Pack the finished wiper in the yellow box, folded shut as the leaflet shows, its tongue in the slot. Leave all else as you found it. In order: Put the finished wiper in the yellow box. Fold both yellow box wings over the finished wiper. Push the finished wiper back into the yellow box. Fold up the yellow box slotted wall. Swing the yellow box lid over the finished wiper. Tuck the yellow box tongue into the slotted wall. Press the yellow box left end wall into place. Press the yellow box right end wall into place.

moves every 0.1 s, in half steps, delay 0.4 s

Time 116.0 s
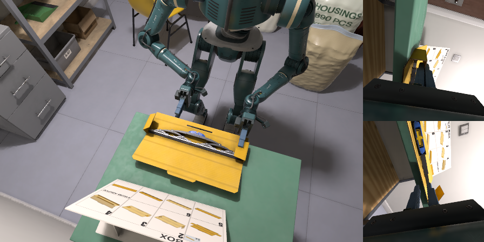C561 R485717379467500405500400500018e448693477 L549708338469500405501400499001e623701440

R492500479e495496482
R492502479
R492502479
R494500480500498500500
R495500487
hold
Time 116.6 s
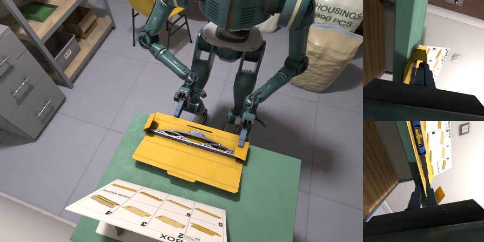C561 R484717376467500405500400500014e448693475 L549708338469500405501400499001e623701440

hold
R500498500500500500486
hold
R500500500
hold
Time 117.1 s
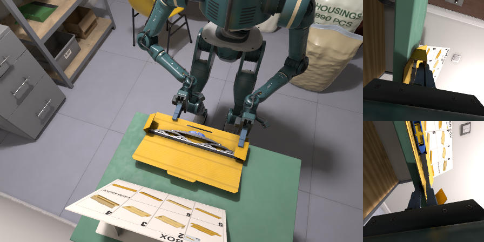C561 R482717372468500405500400500014e448692473 L549708338469500405501400499001e623701440

hold
hold
hold
hold
hold
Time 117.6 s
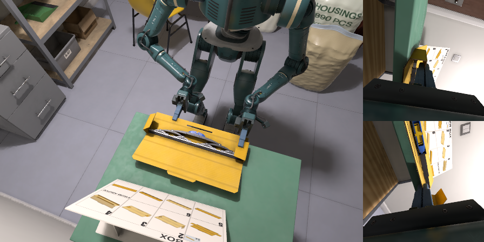C561 R482717372468500405500400500001e448692473 L549708338469500405501400500001e623701440

hold
L502498501500500500514
L501496503500500500513
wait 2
L505498509504500506500
L509496519505500513500
L510494527505500518500
L510496527507500519500
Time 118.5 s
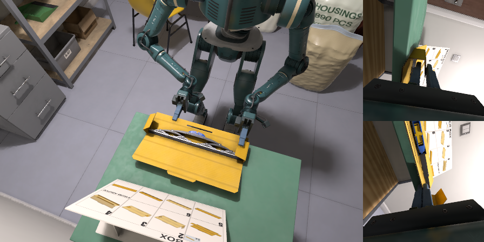C561 R482717372468500405500400500001e448692473 L550708338469500405501400500014e623701440

L511494525507500519500
L510496522505500518500
L507498514
L502498505
hold
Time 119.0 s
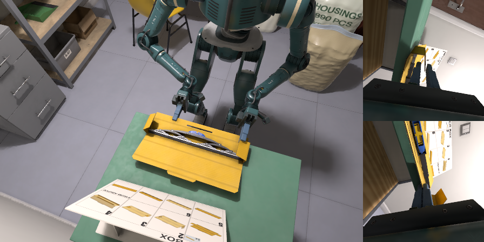C561 R482717372468500405500400500001e448692473 L552707344469501405514401494014e625700445

hold
hold
L503498503497506497500
L504494506495514491500
L507490508492516488500
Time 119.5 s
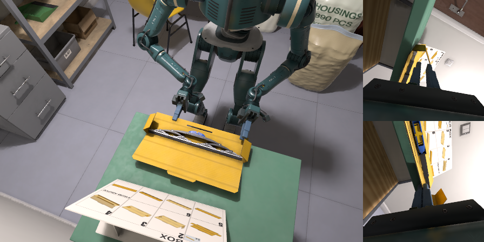C561 R482717372468500405500400500001e448692473 L553706346469500405520402493014e627699448

L510490507492516488500
L511488505492518488500
L511486505492518488500
L514486504492516488500
L515486505492516488500
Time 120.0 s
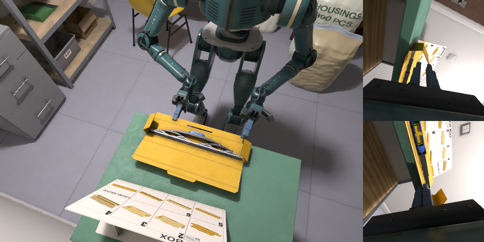C561 R482717372468500405500400500001e448692473 L554705348460499408513401496014e632697446

L517486501492516488500
L517486497492518490540
L516484494492518490540
L519484491492516488540
L518484489492516488540
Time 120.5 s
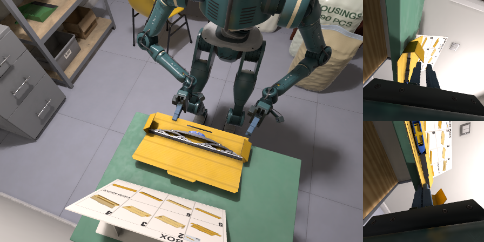C561 R482717372468500405500400500001e448692473 L558701349446498416502400501014e643691443

L517484486494516489540
L516486483492518488540
R500502500500500500514 L515486481492518488540
R500502500500500500513 L515488476492516490540
L514488475492516490539
